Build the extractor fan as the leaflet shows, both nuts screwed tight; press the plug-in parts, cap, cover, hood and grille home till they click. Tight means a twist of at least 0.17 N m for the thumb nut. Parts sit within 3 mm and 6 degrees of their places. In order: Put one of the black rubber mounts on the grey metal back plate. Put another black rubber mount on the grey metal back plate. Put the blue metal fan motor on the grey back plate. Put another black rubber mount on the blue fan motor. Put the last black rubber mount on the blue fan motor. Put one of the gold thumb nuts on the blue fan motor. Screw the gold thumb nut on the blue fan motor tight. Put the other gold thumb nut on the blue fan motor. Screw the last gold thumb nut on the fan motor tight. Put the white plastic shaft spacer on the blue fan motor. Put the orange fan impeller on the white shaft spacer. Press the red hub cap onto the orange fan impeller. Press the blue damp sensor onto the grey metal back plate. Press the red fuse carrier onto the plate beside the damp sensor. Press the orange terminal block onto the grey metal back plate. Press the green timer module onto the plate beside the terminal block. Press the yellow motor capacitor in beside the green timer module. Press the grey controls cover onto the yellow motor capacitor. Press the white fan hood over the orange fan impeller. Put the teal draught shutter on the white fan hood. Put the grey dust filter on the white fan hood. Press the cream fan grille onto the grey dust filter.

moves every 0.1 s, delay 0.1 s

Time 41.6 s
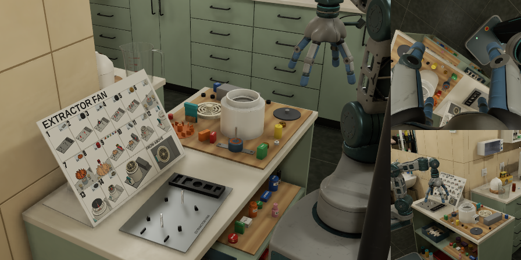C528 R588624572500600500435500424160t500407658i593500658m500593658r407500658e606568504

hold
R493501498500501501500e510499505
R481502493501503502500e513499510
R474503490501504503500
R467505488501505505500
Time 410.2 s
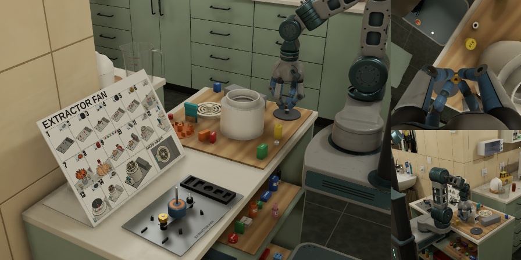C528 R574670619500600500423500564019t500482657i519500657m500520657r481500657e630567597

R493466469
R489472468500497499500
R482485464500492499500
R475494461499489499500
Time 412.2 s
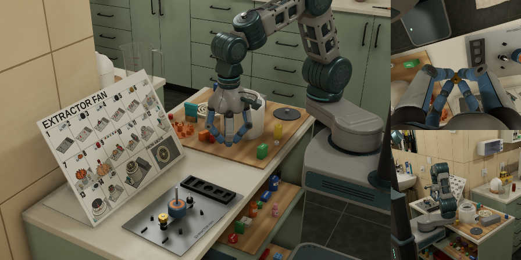C528 R520662540501600500400501499018t500482657i519500657m500519657r481500657e577573581

R470506463500489501500
R473506467499491501500
R478507474499494501500
R483507480500497501500
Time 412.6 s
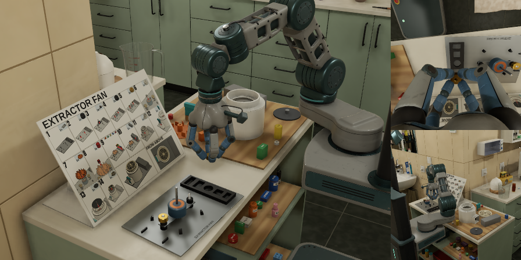C528 R508665526501600500401501485018t500482657i519500657m500519657r481500657e563579569

R485506481500498501500
R485506481500498501500
R484507481499498500500
R484508481499498500500
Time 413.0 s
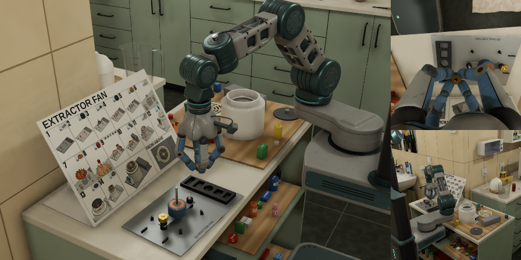C528 R501668517501600501402501481018t500482657i519500657m500519657r481500657e555584562

R484508481500498501500
R488507484500498501500
R495507492
R499508499
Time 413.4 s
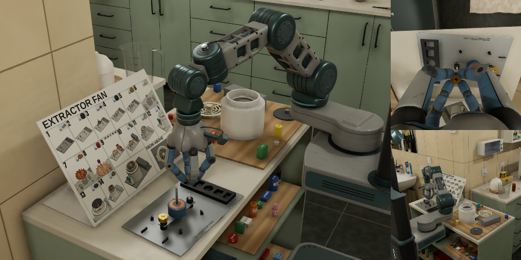C528 R495671510501600500402501479018t500482657i519500657m500519657r481500657e549588555

R500508501
R500509500
R501510500
R501508500
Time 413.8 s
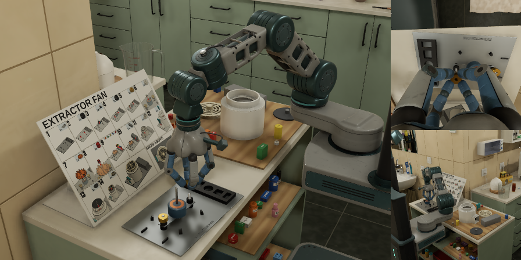C528 R495675510500600500402500479018t500482657i519500657m500519657r481500657e548589555

hold
hold
hold
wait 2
R500502500
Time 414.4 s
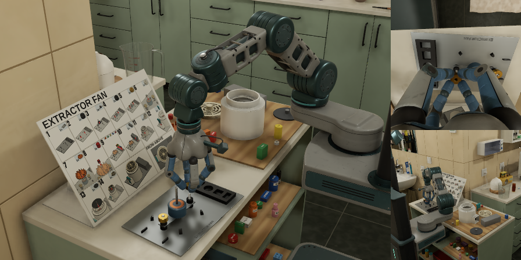C528 R495676510500600500402500479018t500482657i519500657m500519657r481500657e548590554

R500504500
R500505499
R500505499
R501506499
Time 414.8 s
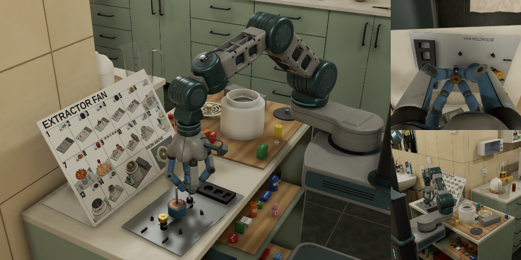C528 R495678510500600500402500479018t500482657i519500657m500519657r481500657e547590554

R501505500
R501503500
R500501500
hold
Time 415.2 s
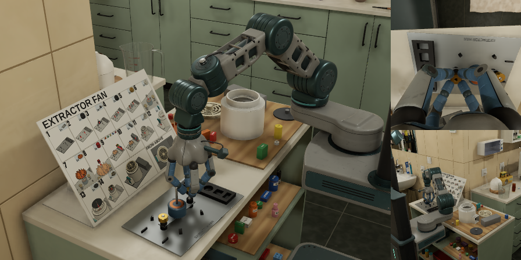C528 R495680510500600500402500479018t500482657i519500657m500519657r481500657e547591554

hold
hold
R500500500m499482491r518500490
R499501501
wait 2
R500501500
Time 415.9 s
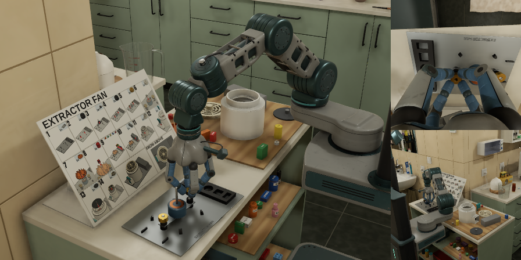C528 R495680510500600500402500479018t500482657i519500657m500519657r481500657e547591554

hold
R500502500
hold
R500501500e501504501
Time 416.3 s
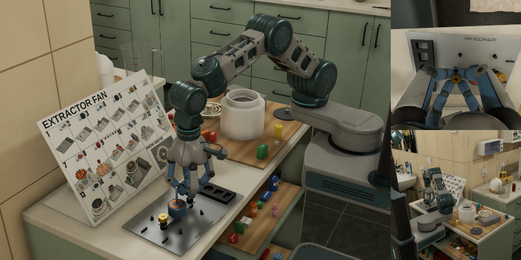C528 R495681510500600500402500479018t500482657i519500657m500519657r481500657e547591554

R500502500
R500500500
hold
hold
